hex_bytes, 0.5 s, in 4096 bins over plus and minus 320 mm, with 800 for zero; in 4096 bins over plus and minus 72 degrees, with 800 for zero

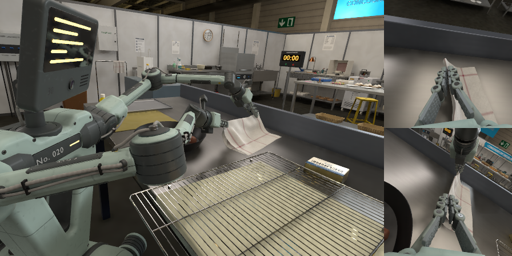R 144 268 859, 57 33 75, 82 -22 -53, 3. L 322 265 1047, 64 68 37, 68 -28 -68, 3. Camera 1268, 2 32 95, 100 -5 0

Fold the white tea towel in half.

7E978B81E81D81F7B7F417F178A8127D67FD7E0F70
